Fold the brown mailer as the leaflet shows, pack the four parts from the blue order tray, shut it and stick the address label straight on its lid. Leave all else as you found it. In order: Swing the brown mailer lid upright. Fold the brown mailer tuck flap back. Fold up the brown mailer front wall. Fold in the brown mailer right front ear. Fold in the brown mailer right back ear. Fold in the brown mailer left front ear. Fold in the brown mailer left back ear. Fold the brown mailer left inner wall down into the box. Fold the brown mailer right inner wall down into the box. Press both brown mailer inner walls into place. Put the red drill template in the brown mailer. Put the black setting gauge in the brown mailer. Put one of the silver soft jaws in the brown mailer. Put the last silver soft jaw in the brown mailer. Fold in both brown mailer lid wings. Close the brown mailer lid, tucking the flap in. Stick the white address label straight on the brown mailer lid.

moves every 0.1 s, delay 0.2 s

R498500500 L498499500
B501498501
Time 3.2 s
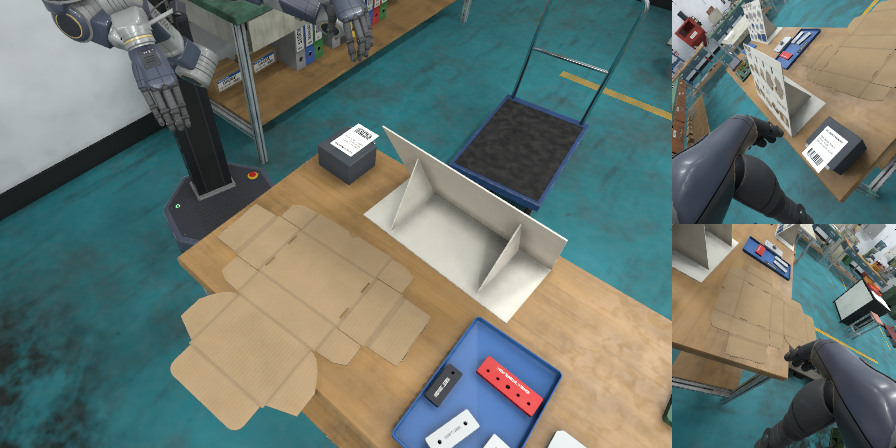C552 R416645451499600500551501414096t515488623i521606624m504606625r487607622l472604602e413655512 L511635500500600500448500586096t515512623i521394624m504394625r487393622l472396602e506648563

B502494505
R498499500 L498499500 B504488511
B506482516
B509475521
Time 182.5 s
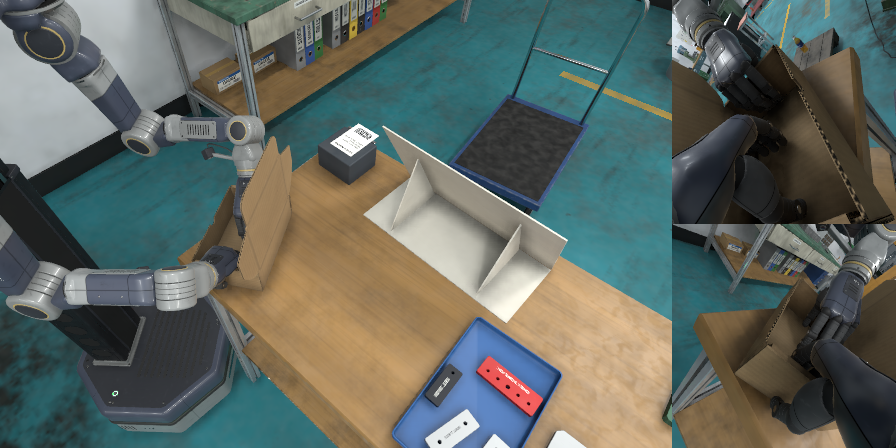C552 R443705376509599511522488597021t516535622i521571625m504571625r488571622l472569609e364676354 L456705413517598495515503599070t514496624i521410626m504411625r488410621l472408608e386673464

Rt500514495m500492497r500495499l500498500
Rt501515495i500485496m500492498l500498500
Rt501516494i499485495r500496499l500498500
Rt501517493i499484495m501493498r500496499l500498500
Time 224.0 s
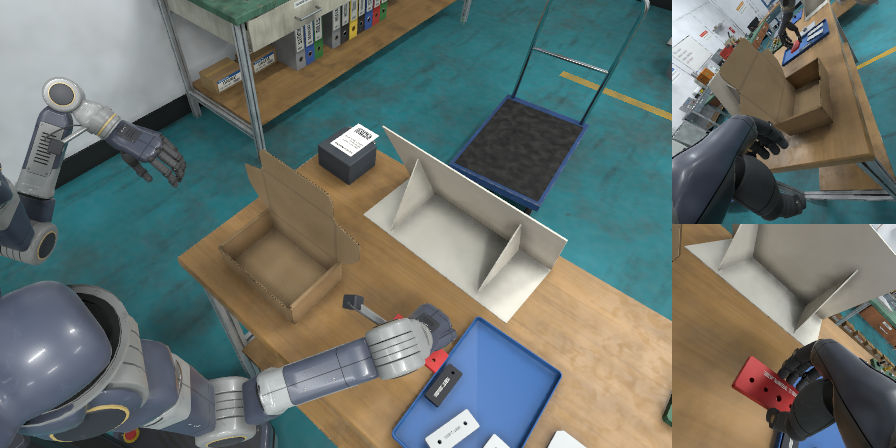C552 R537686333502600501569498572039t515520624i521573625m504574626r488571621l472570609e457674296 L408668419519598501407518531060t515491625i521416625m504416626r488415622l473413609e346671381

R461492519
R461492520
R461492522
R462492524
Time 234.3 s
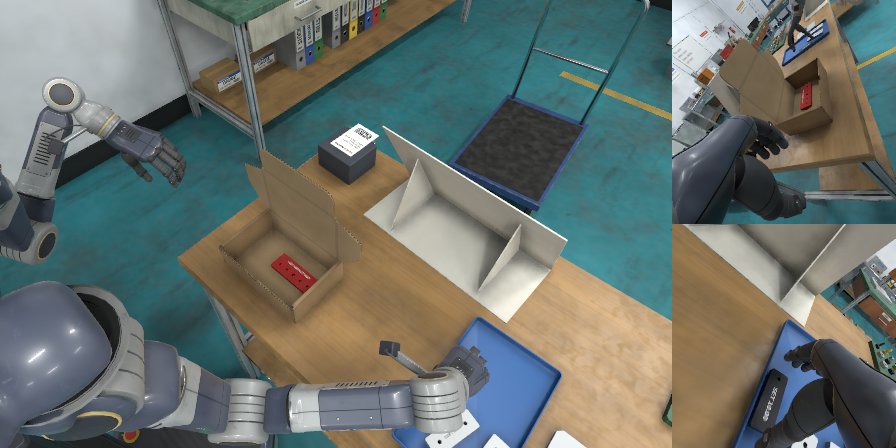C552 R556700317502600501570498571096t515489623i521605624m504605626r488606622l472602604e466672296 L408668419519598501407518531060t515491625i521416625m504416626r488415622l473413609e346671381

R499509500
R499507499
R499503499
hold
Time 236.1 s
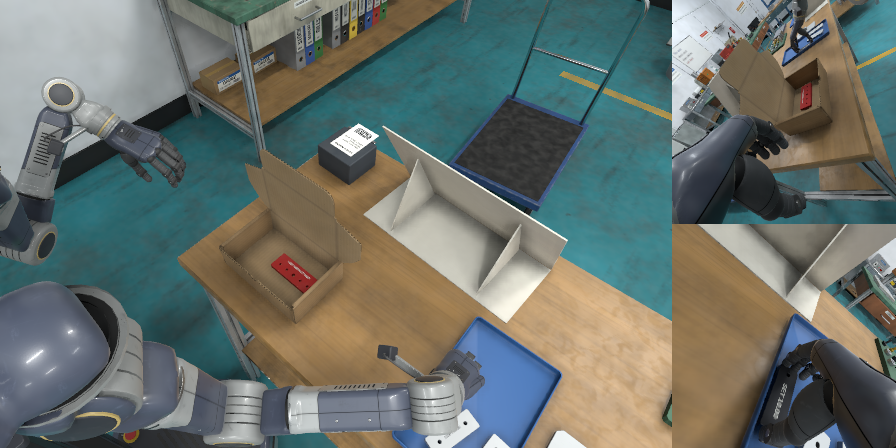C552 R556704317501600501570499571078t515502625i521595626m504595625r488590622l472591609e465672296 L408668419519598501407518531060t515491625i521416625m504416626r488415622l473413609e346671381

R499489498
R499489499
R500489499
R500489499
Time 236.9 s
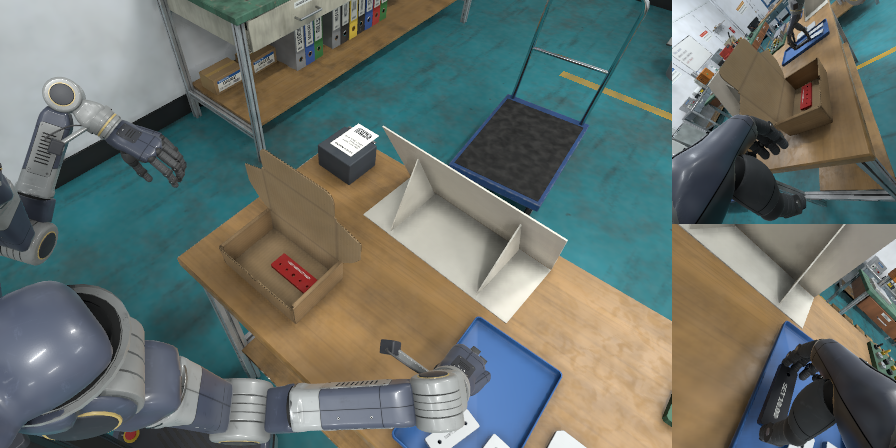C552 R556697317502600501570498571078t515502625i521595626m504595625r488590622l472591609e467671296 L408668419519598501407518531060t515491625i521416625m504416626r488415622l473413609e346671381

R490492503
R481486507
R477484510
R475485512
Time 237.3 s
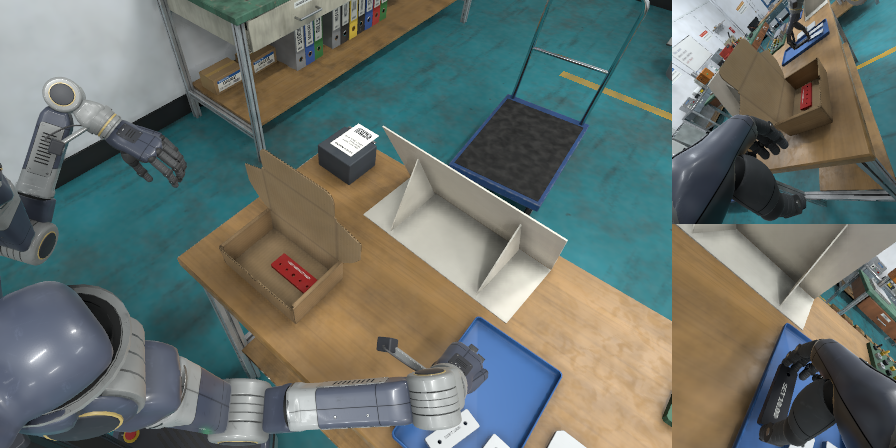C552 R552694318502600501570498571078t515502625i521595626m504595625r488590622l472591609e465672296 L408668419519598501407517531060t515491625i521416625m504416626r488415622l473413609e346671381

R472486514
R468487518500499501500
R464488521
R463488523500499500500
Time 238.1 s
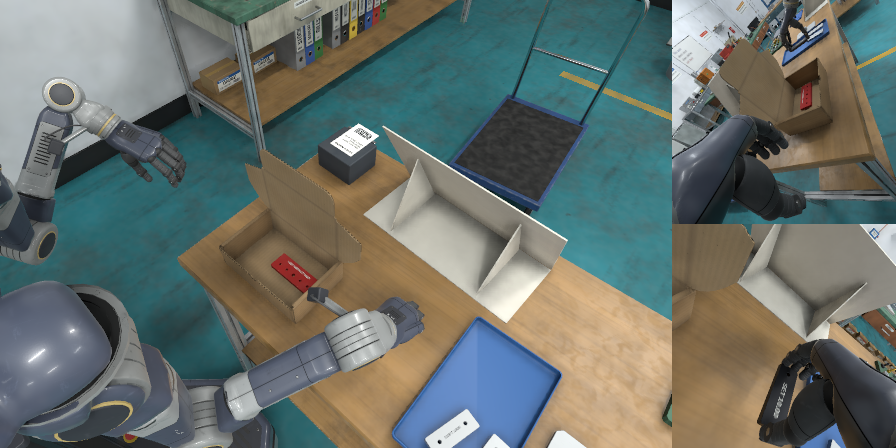C552 R524684336502600501568498573078t515502625i521595626m504595625r488590622l472591609e448676292 L408668419519598501407518531060t515491625i521416625m504416626r488415622l473413609e346671381

R464492524
R464492523
R464494523
R465495524
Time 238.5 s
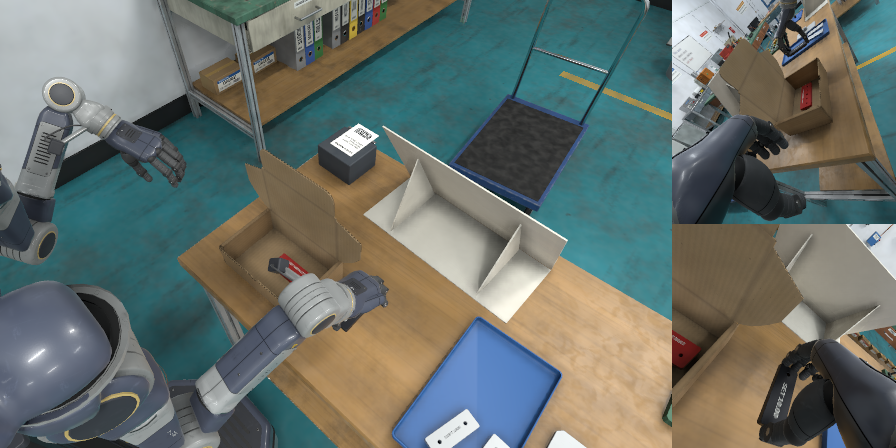C552 R508680348502600501568498573078t515502625i521595626m504595625r488590622l472591609e443676289 L408668419519598501407518531060t515491625i521416625m504416626r488415622l473413609e346671381

R467496525
R468497525t501538495i499476500l500501500
R467499527
R467500528
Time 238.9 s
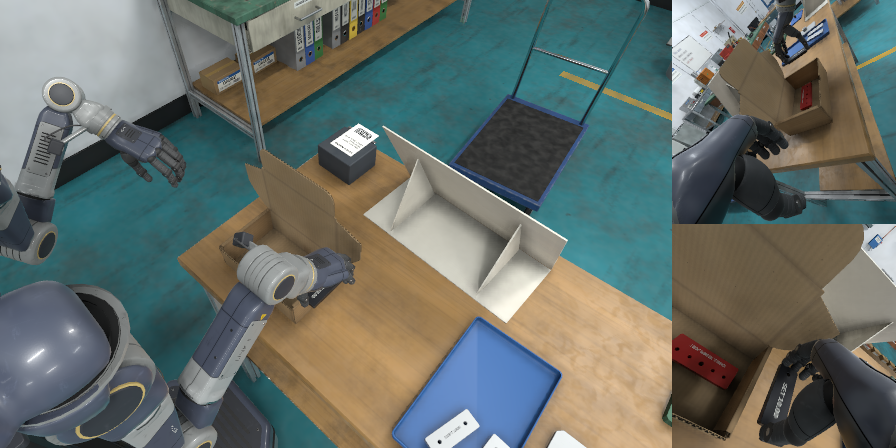C552 R494679359502600501568498573078t515502625i521595626m504595625r488590622l472591609e443676288 L408668419519598501407518531060t515491625i521416625m504416626r488415622l473413609e346671381

R467500528
R467500528
R468501527
R470501526
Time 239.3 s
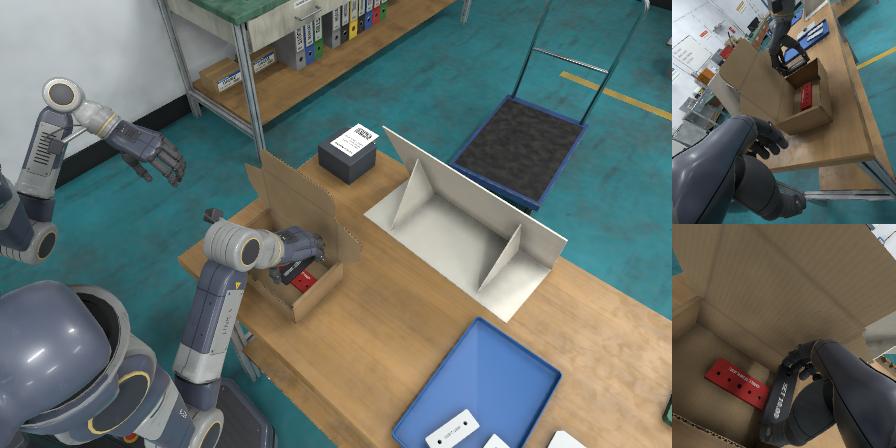C552 R479679373502600501568498573078t514502625i521595626m504596625r488590622l472591608e446676292 L408668419519598501407518531060t515491625i521416625m504416626r488415622l473413609e346671381

R473501524
R476501522
R480502519
R483503516
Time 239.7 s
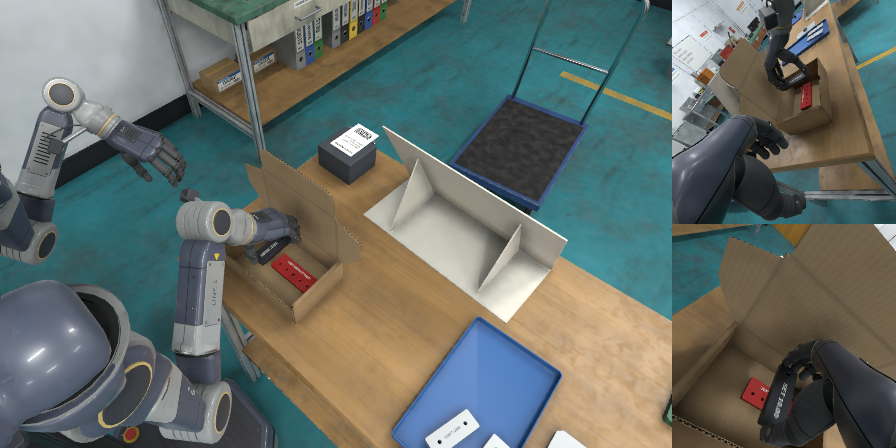C552 R467680384502600501568498573078t514502625i521595626m504596625r488590622l472591608e449675300 L408668419519598501407518531060t515491625i521416625m504416626r488415622l473413609e346671381

R487507513
R489512510
R491517509
R493520507
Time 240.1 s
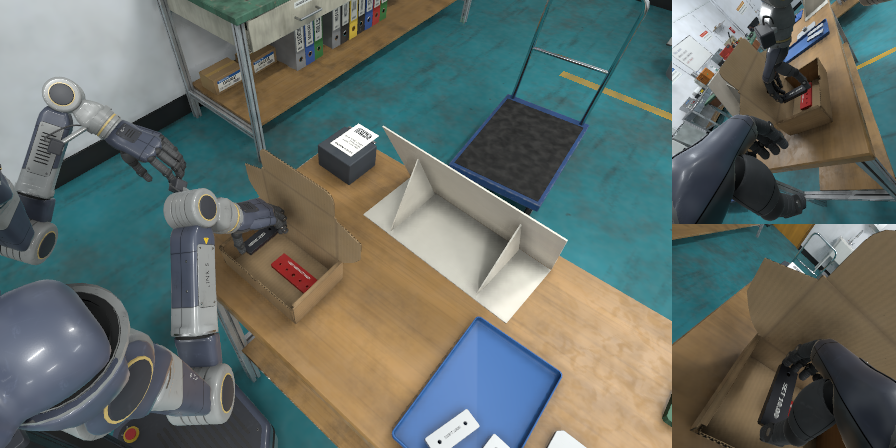C552 R461684391502600501568498573078t514502625i521595626m504596625r488590622l472591608e449674304 L408668419519598501407518531060t515491625i521416625m504416626r488415622l473413609e346671381

R496519504
R498517501
R498517499
R499516499
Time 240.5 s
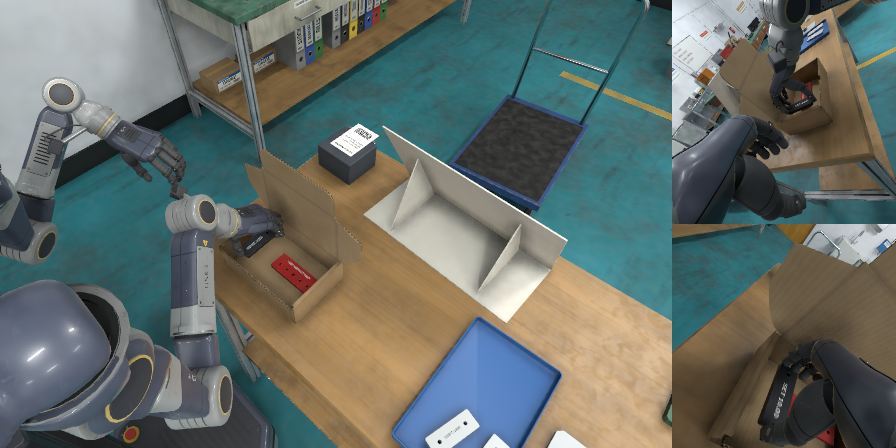C552 R459693394501600501568498573078t514503625i521595626m504596625r488590622l472591608e448675302 L408668419519598501407518531060t515491625i521416625m504416626r488415622l473413609e346671381

R500515499
R501514499
R501508500
hold
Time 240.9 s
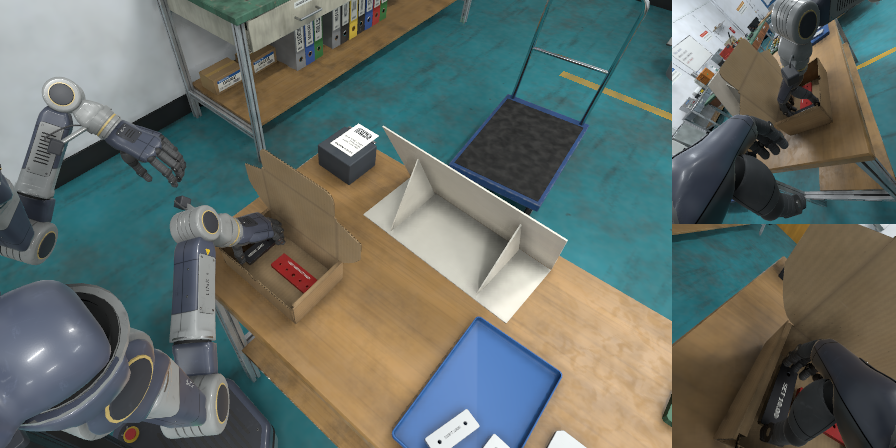C552 R459700394501600501568498573078t514503625i521595626m504596625r488590622l472591608e447675299 L408668419519598501407518531060t515491625i521416625m504416626r488415622l473413609e346671381

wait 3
R500499498
hold
R501498498
hold
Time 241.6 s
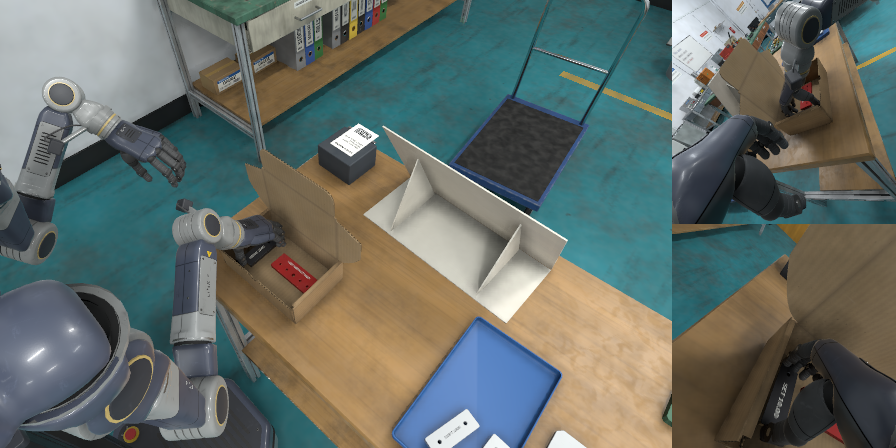C552 R459701394501600501568498573078t514503625i521595626m504596625r488590622l472591608e447675299 L408668419519598501407518531060t515491625i521416625m504416626r488415622l473413609e346671381

R500499498
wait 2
R500501499
R499503499
R499504498
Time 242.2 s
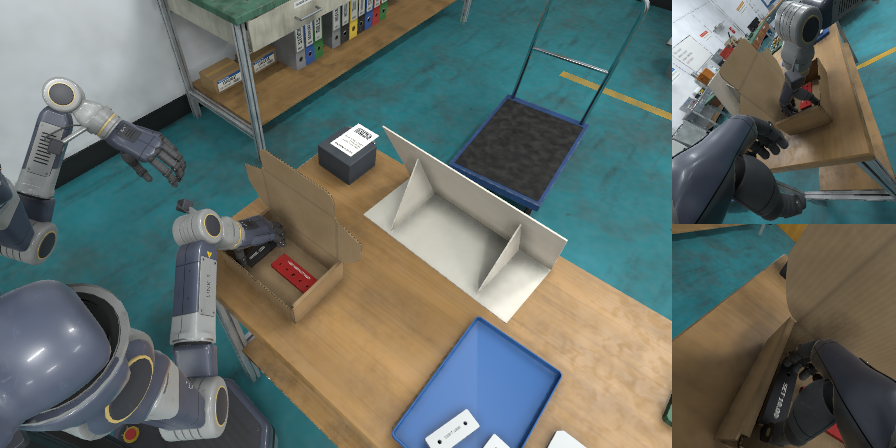C552 R459701394501600501568498573078t514503625i521595626m504596625r488590622l472591608e447675299 L408668419519598501407518531060t515491625i521416625m504416626r488415622l473413609e346671381

R500505498
R500505499
R500504499
hold
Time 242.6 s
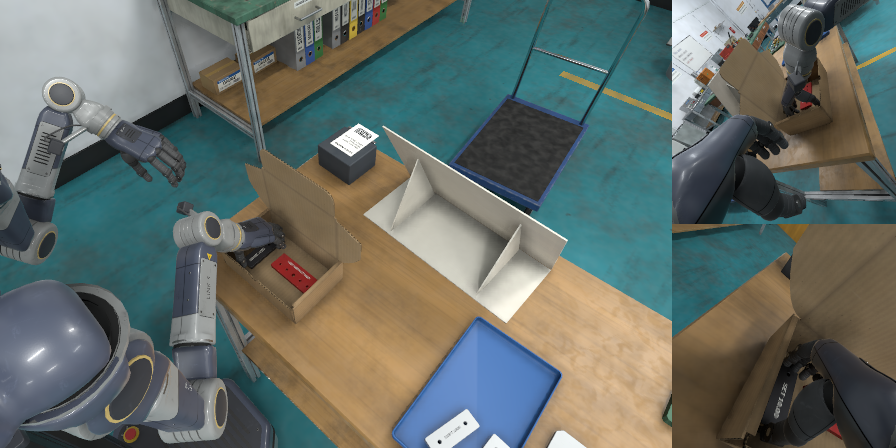C552 R459704394501600501568498573078t514503625i521595626m504596625r488590622l472591608e447675298 L408668419519598501407518531060t515491625i521416625m504416626r488415622l473413609e346671381

hold
hold
R500501499t501519500i500488501m500493500
Rt500501500i500500501m500500501
Rt500499500i500502500m500502500r500502500l500501499
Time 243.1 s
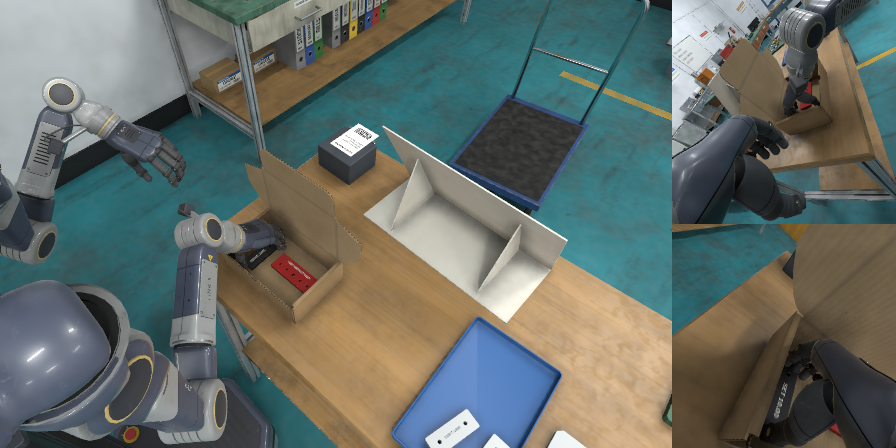C552 R459704394501600501568498573078t514502625i521595626m504596625r488590622l472591608e447675298 L408668419519598501407518531060t515491625i521416625m504416626r488415622l473413609e346671381

Rt500497500i500502500m500502500r500503500l500503499
Rt500497500i500503500m500503500r500505500l500504498
Rt500493500m500505500r500509500l500507497
Rt501492500i500503500m500503500l500506497
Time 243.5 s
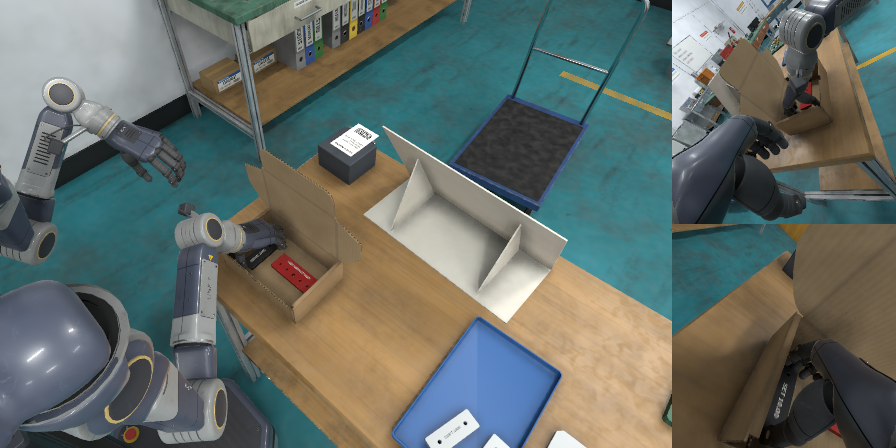C552 R459704394501600501568498573084t514500625i521599626m504599626r488593622l472595607e447675298 L408668419519598501407518531060t515491625i521416625m504416626r488415622l473413609e346671381

R500500498t501492499i500501500m500501500
hold
Rt501499500
Rt500506502i500498501m500499500
Rt500512503i500495501m500498500
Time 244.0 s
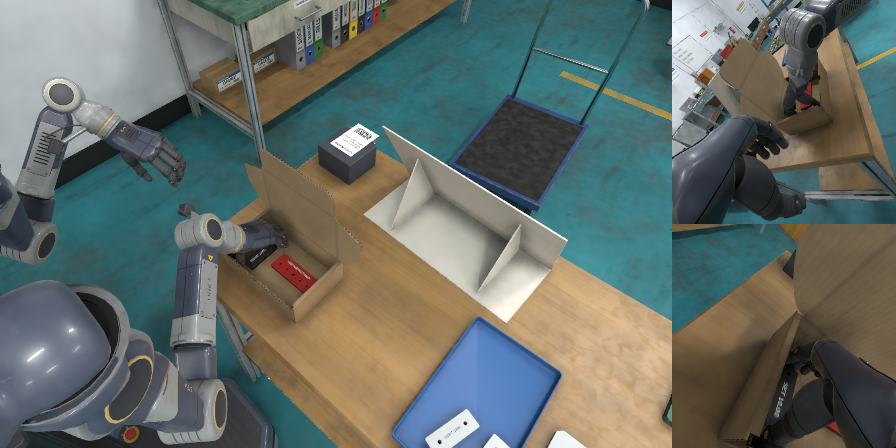C552 R459705394501600501568498573095t515491624i521601626m504601626r488601622l473599605e447675298 L408668419519598501407518531060t515491625i521416625m504416626r488415622l473413609e346671381

Rt500513503m500497500
R500497499t500511502i500496501r500496499l500498501
R500492498t501509501
R500484499t500507501
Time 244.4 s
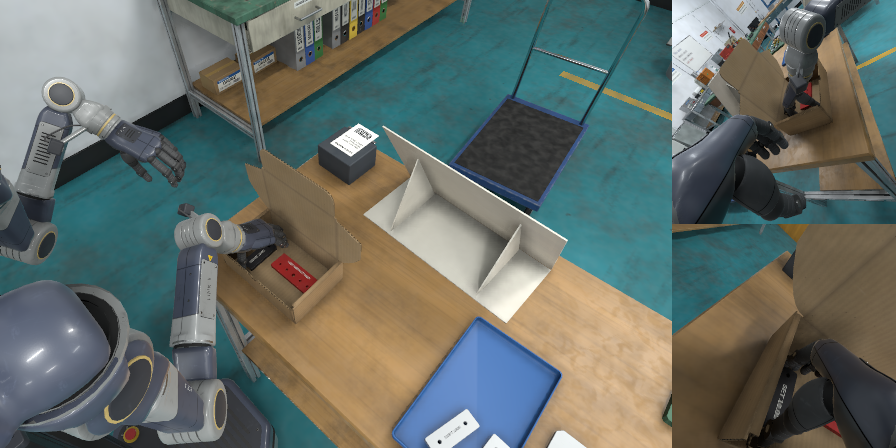C552 R459704394501600501568498573084t515499626i521596627m504599626r488599622l473599605e447675298 L408668419519598501407518531060t515491625i521416625m504416626r488415622l473413609e346671381

R500478500t500504500i500498500r500499500
R502470497t500499500i500501499r500502500l499502499
R506460492t500499500i500501499m500499500
R511460487t500493498i500508498m500498500r500500501l499500500
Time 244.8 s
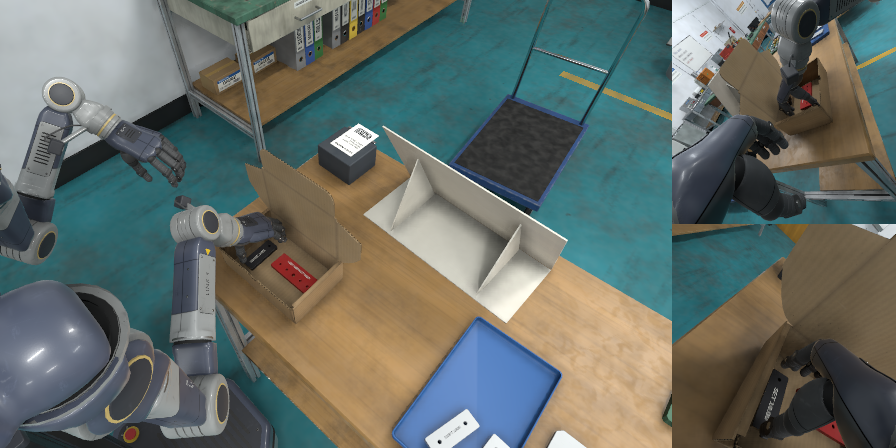C552 R459695394502600501568498573075t515505627i521591628m504599626r488597621l473597606e448675301 L408668419519598501407518531060t515491625i521416625m504416626r488415622l473413609e346671381

R515470482500502500500r500499500
R520482476500504500500m500497500r500497500l500499500
R525491471500506500500t500499499i500505498
R530495468500508500500i500499499m500501500
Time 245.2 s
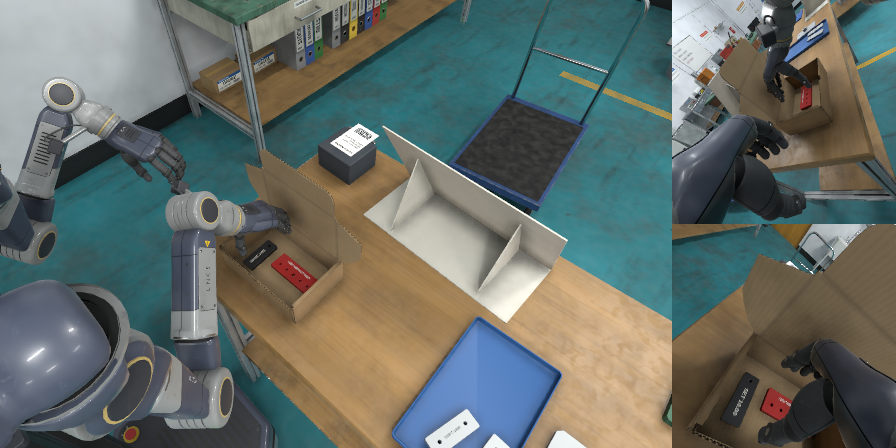C552 R466681386502600502570498571082t515499625i521595627m504596626r488596622l472595607e449675301 L408668419519598501407518531060t515491625i521416625m504416626r488415622l473413609e346671381

R534497464499508500500t500510501i500503499m500498500r500499500
R536498462499508500500t500502500i501507498m500497500r500496500l499501500
R536499461500508500500t500502500i501501498m500496500
R535499463500508500500t500500499m500495500r500496500l499499500
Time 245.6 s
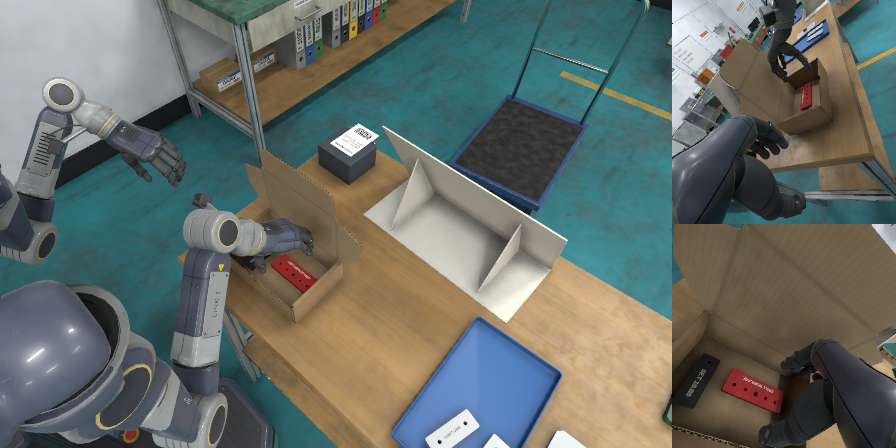C552 R480680371501600501578498562075t515504625i521593628m504594626r488594621l473592608e446676292 L408668419519598501407518531060t515491625i521416625m504416626r488415622l473413609e346671381

R534499468500508499500i500496498
R530500472500509499500t500502500i500502499m500499500l500499500
R525500474499512500500t500513500i500498500m500496499r500499500
R522500476499514500500t500501500i500497500m500498500r500498500l500499501
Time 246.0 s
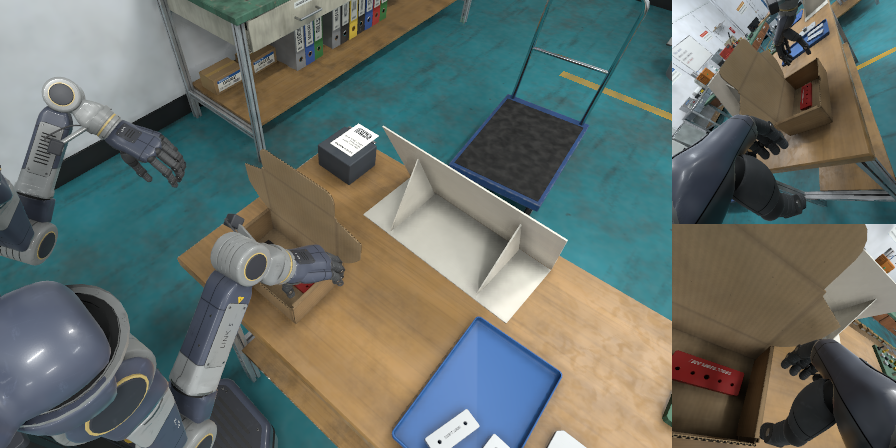C552 R495680356502600501586498551072t515504624i521592626m504590626r488590621l472591608e442676287 L408668419519598501407518531060t515491625i521416625m504416626r488415622l473413609e346671381

R522501477500514500500t500499500m500499500
R521502477500514500500i500497500m500500501
R520501478500515500500i500498500m500499500r500499500
R520501479500515499500t500501500i500501500m500499500r500499500l500499500
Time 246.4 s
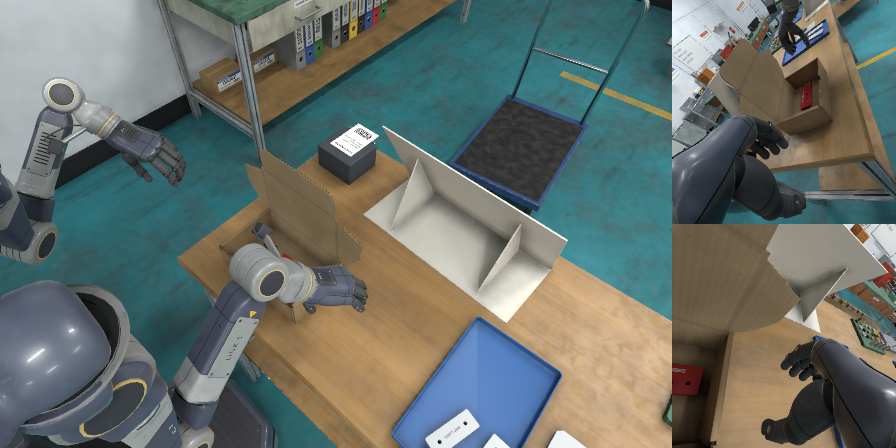C552 R504680346501600501595499532067t515507625i521589626m504588626r488589621l472590609e441676287 L408668419519598501407518531060t515491625i521416625m504416626r488415622l473413609e346671381

R519502481500514499500t500507500i500498500m500498499
R519502481499514500500t500501500i500500499m500499500r500499500l500499500
R519501481499514500500t500507500i500495500m500497500r500499500
R519502482500514500500t500499500i500501500m500499500r500498500l500499500
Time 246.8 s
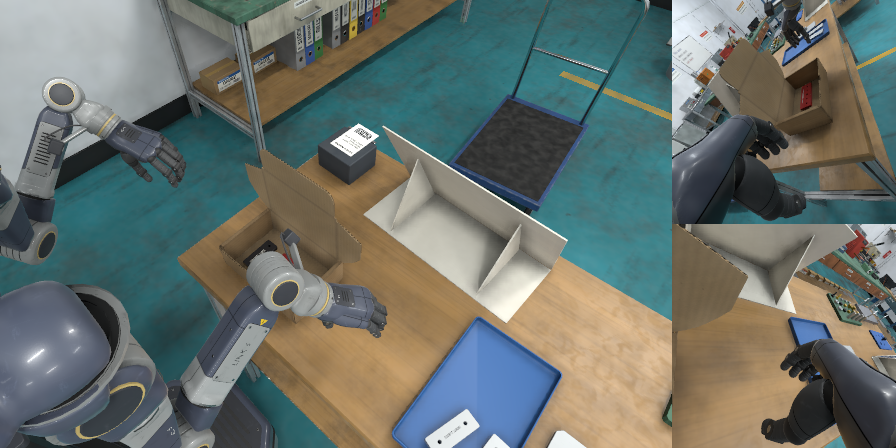C552 R513681337502600500599498510062t515510625i521587625m504586625r488588621l472589609e442676288 L408668419519598501407518531060t515491625i521416625m504416626r488415622l473413609e346671381

R518503483500515500500t500498500i500499500
R518502484500515500500t500497500i500499500l500499500
R518501485500514499500
R518503484500514499500t500501500i500499500m500499500r500499500l500499500
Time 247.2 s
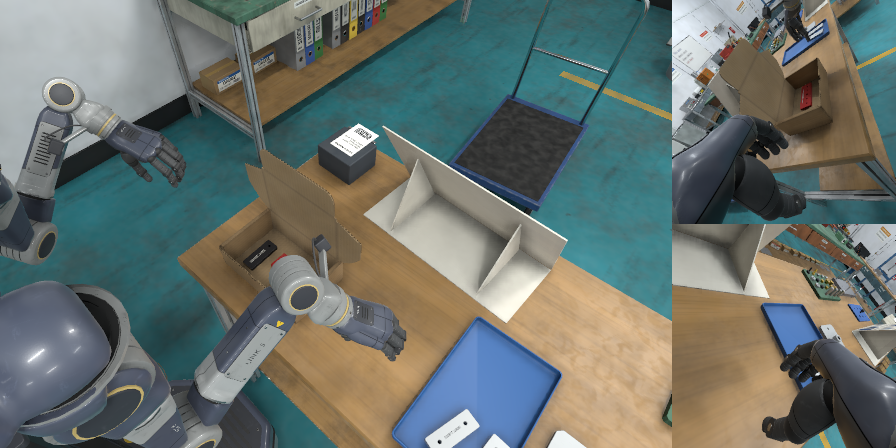C552 R521682330501600499599499487062t515509625i521586625m504585625r488586621l473588609e445676291 L408668419519598501407518531060t515491625i521416625m504416626r488415622l473413609e346671381

R517504483500514500500t500506500i500498500m500498500
R517504484500514500500t500501500i500499500m500499500r500498500l500499500
R517503484499514500500t500506500i500496500m500498500
R517504483500515500500t500498500i500499500m500499500l500499500
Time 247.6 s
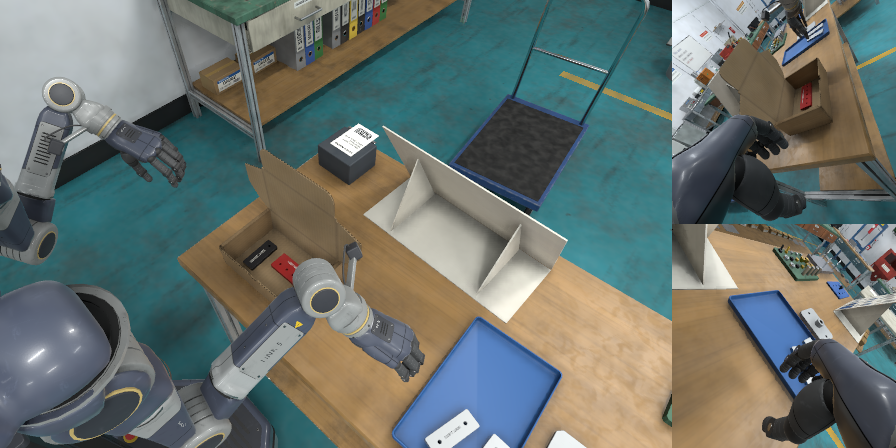C552 R529684323501600499594498466057t515512625i521584625m504584625r488585621l473587609e449676294 L408668419519598501407518531060t515491625i521416625m504416626r488415622l473413609e346671381

R517504483500515499500
R517504483500514499500t500498500i500501500r500499500l500499500
R517504483500514500500i500499500
R517505482500514500500i500499500
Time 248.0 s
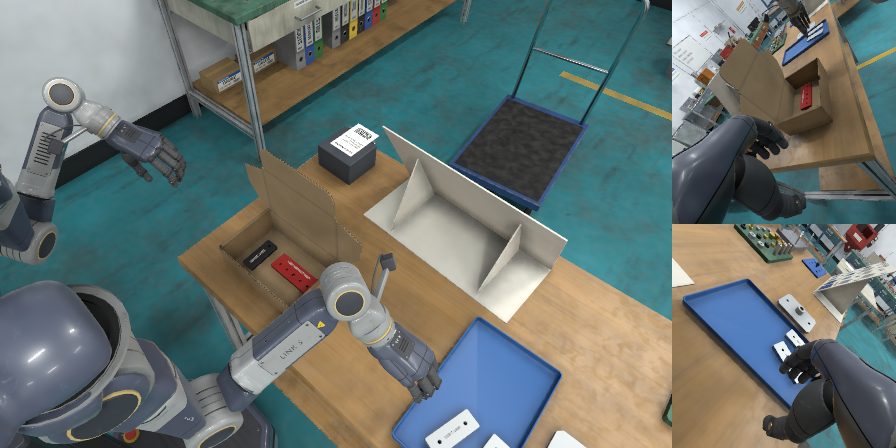C552 R537686315501600499584498446057t515511625i521583625m504583625r488584621l473586609e454675298 L408668419519598501407518531060t515491625i521416625m504416626r488415622l473413609e346671381

R518507481500513500500
R518508481500512500500t500502500i500499500m500499500r500499500l500499500
R518509481500512500500t500507499i500496500m500498500
R518511481499512499500t500502500i500499500m500499500e514496501
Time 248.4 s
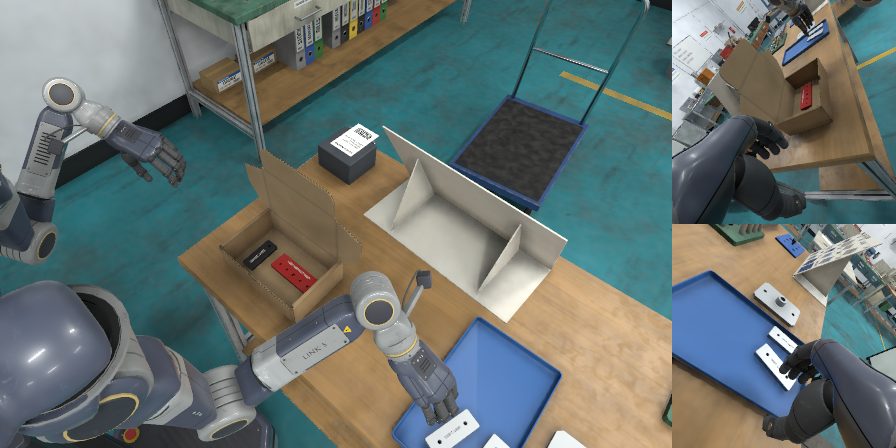C552 R545689307500600499572499430056t515512625i521582625m504583625r488583621l473585609e459673301 L408668419519598501407518531060t515491625i521416625m504416626r488415622l473413609e346671381

R518513481499512499500t500498500i500501500
R518514481500512500500t500497500i500502500
R518514480500513500500i500501500
R513511485500510499500
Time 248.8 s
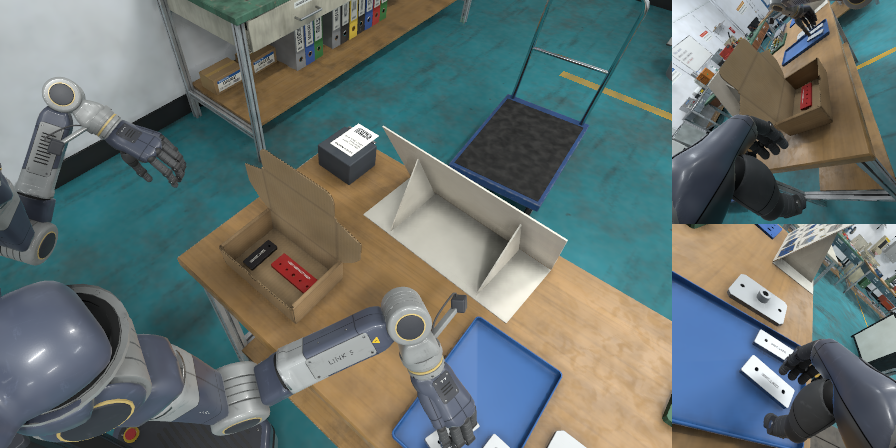C552 R553695299500600498557498418054t515513625i521581625m504582625r488583621l473584609e466671302 L408668419519598501407518531060t515491625i521416625m504416626r488415622l473413609e346671381

R505504493500504499500
hold
R499499499
hold
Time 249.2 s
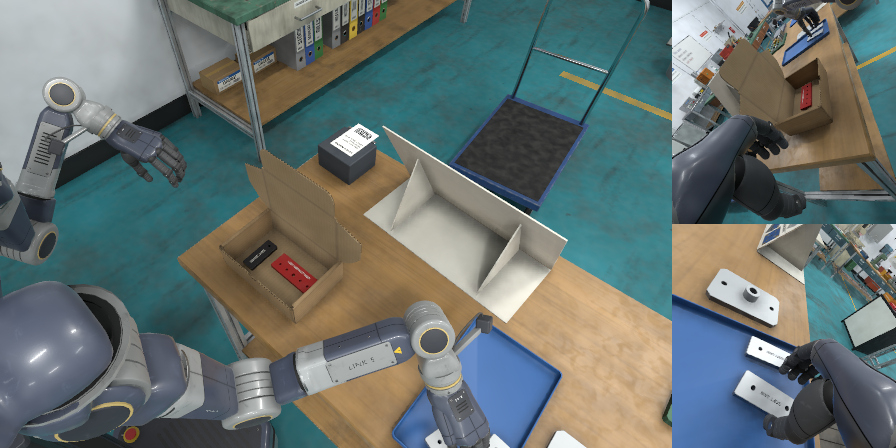C552 R557698295500600498550498413054t515513624i521581625m504582625r488583621l473584609e469670303 L408668419519598501407518531060t515491625i521416625m504416626r488415622l473413609e346671381

R499503499
R499508499
R499511499
R499511499
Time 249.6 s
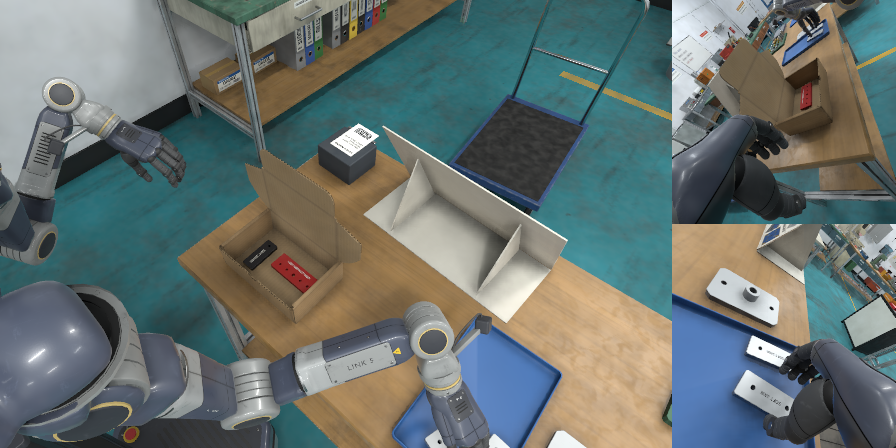C552 R557699295500600498550498413054t515513624i521581625m504582625r488583621l473584609e468670302 L408668419519598501407518531060t515491625i521416625m504416626r488415622l473413609e346671381

R499510500
R499508500
R499505500
hold
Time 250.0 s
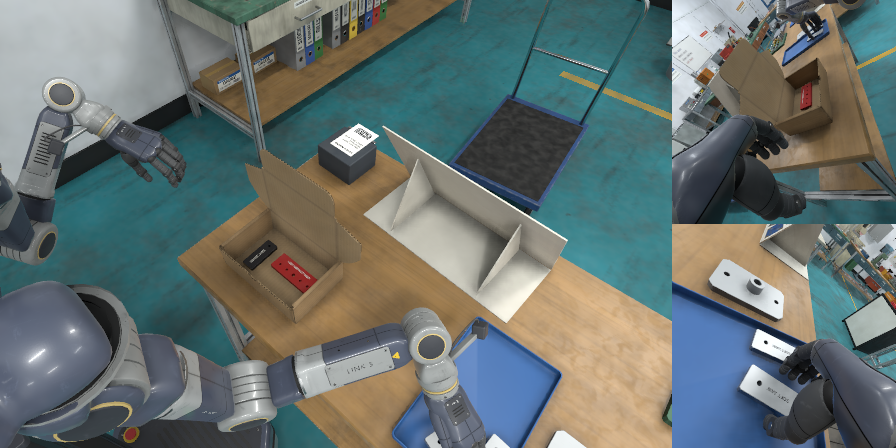C552 R556704295500600498550498413054t515513624i521581625m504582625r488583621l473584609e467670302 L408668419519598501407518531060t515491625i521416625m504416626r488415622l473413609e346671381

R499502499
R499502499
Rt500499500
Rt500505500i500495500m500495500r500495500l500495500
hold
Ri500495500m500495500r500495500l500495500
Ri500496500m500495500r500495500l500496500
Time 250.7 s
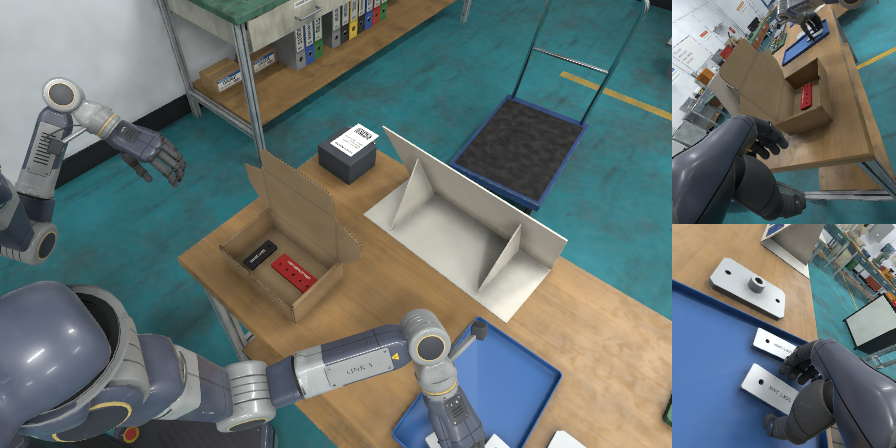C552 R556704295500600498550498413051t515513624i521579625m504579625r488580621l473581609e467670302 L408668419519598501407518531060t515491625i521416625m504416626r488415622l473413609e346671381

Rt500504500
Rt501500500i500499500m500501500
Rt501509499i500496499m500499499
Rt502518497i500491498m500496499
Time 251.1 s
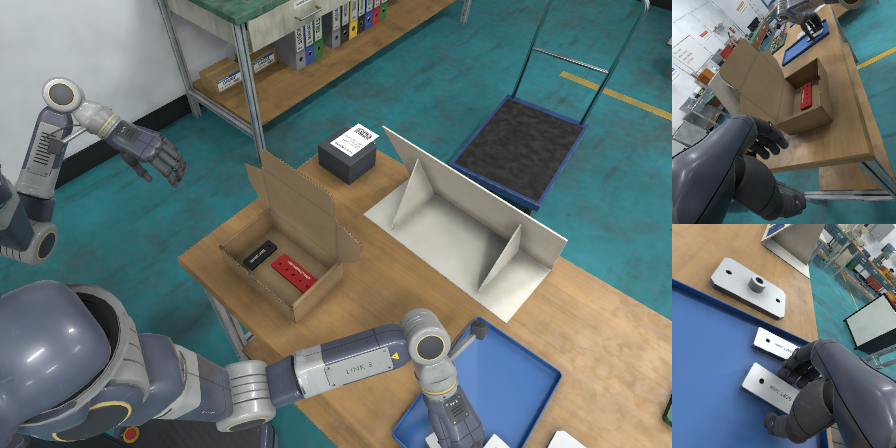C552 R556704295500600498550498413044t515515624i521574625m504574625r488574621l473576609e467670302 L408668419519598501407518531060t515491625i521416625m504416626r488415622l473413609e346671381

Rt502526495i500488498m500493499
Rr500494500l500494500
Rt503528491i499484496m500492498
Rt503530489i499481494m500491497
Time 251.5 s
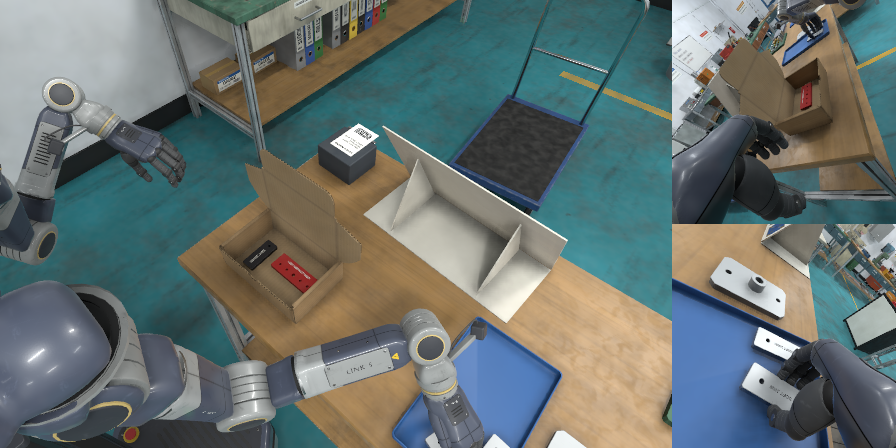C552 R556704295500600498550498413032t515525623i521571625m504572625r488573622l473575609e467670302 L408668419519598501407518531060t515491625i521416625m504416626r488415622l473413609e346671381

Rt503533488i499478494m500488497r500495499l500496500
Rr500495499l500496500
hold
Rt503533487r500495499
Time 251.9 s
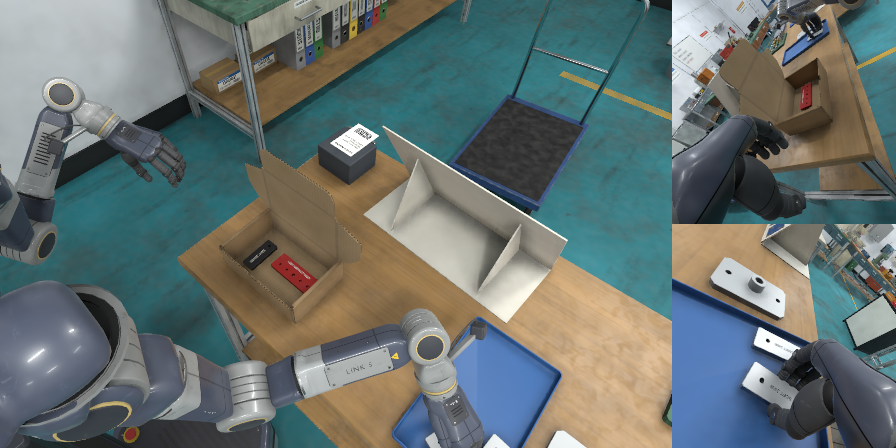C552 R556704295501600498550498413030t516525624i521569625m503570625r488570622l473568609e467670302 L408668419519598501407518531060t515491625i521416625m504416626r488415622l473413609e346671381

Rt503534487
R499499499
R499495499
R499491499
R499489499t502533487
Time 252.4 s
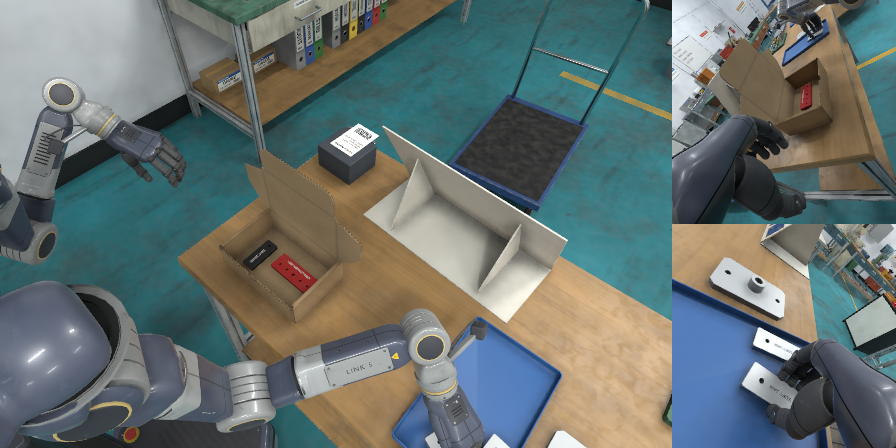C552 R556704295500600498550498413030t516525624i521569625m503569625r487569622l473567609e467670302 L408668419519598501407518531060t515491625i521416625m504416626r488415622l473413609e346671381

R499489499
R499489499t501532488i500480493
R499489500
R499489500
